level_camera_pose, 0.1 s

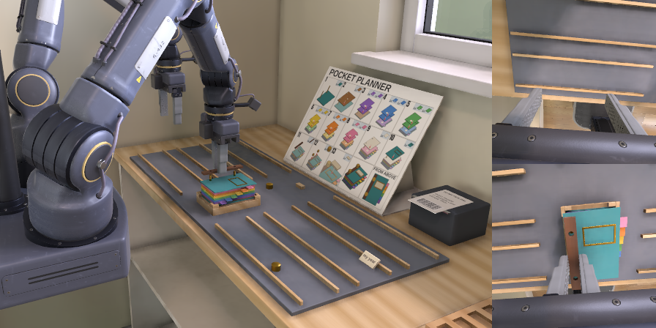R -59 458 1208, -1 100 0, 48 0 -88, 13. L -199 392 1417, 0 100 -1, 48 0 -88, 85. Base. Camera 552, 0 35 94, 100 -1 0
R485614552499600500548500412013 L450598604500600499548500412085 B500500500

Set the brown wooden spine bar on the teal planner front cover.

R485615552499600500548500412008
